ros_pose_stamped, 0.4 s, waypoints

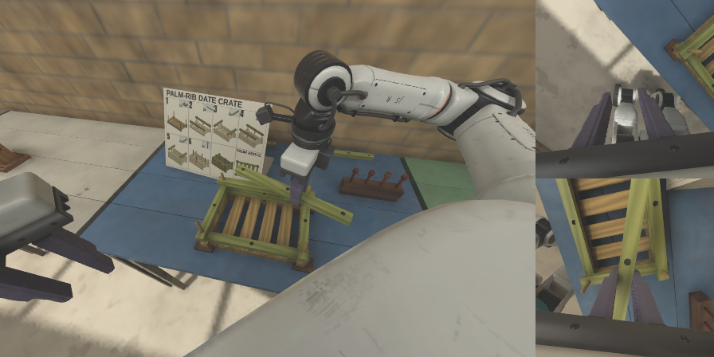R 332 -226 981, 0 -1 -100, 51 -86 1, 21. L 328 169 1039, 0 0 -100, 26 -97 0, 42. Base. Camera 139 -38 1332, 58 -32 -75, -48 -88 0
right_pose: {position: {x: 0.3315, y: -0.2259, z: 0.9807}, orientation: {x: 0.964, y: 0.266, z: 0.000, w: 0.004}}
right_gripper: {position: 0.0210}
left_pose: {position: {x: 0.3275, y: 0.1686, z: 1.0388}, orientation: {x: 0.992, y: 0.129, z: 0.001, w: 0.001}}
left_gripper: {position: 0.0423}
base: {forward: 0.0000, left: 0.0000, turn_left: 0.000}

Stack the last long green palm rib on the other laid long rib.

right_pose: {position: {x: 0.3056, y: -0.1091, z: 0.9610}, orientation: {x: 0.903, y: 0.429, z: 0.001, w: 0.000}}
right_gripper: {position: 0.0000}
left_pose: {position: {x: 0.3273, y: 0.1687, z: 1.0383}, orientation: {x: 0.992, y: 0.129, z: 0.000, w: 0.002}}
base: {forward: -0.0001, left: 0.0000, turn_left: 0.000}
